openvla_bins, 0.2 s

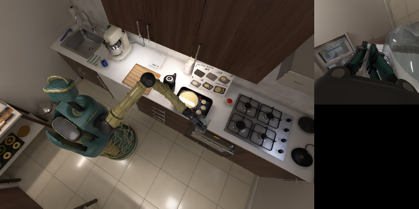R 428 218 1366, 72 69 4, 24 -30 92, 9. Base. Camera 1544, -3 -40 -92

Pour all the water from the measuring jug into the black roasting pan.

128 125 127 123 125 129 0 128 128 128
